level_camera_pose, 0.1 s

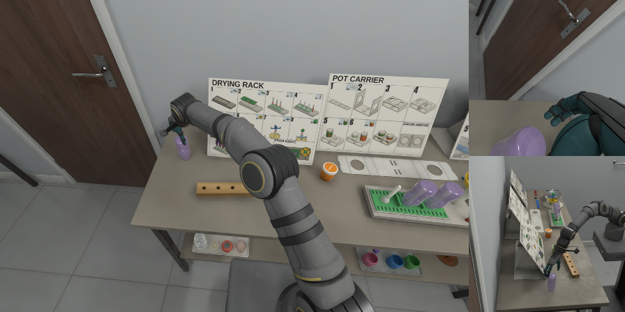R -200 551 560, 1 100 1, -55 0 84, 69, tips 12 -2 105, 17 80 105, 3 80 105. Base. Head 5 50. Camera 679, 0 77 64, 100 0 0
R450638390501600501445500584069t500500500i500500500m500500500 B500500500 E500500

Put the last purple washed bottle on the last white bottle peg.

hold
